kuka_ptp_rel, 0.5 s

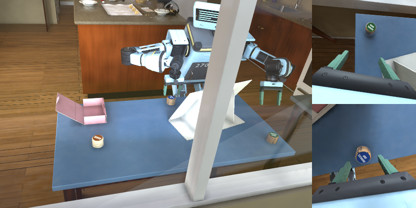R joints 99 81 -64 140 95 -97 60, 320 -329 80, -10 1 -99, -2 -100 0, 80. L joints 110 35 -65 102 62 -92 48, 611 157 148, 45 -9 -89, -19 -98 0, 90. Torso joints 329. Base. Camera 1657 -848 882, -81 26 -53, 25 96 8

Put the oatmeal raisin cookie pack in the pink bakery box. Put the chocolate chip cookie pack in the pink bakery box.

R: PTP_REL {A1 -4.27, A2 0.16, A3 -2.57, A4 0.15, A5 -5.62, A6 3.91, A7 -0.43}
L: PTP_REL {A1 0.24, A2 -10.11, A3 -1.58, A4 -20.86, A5 -3.65, A6 7.06, A7 -9.26}
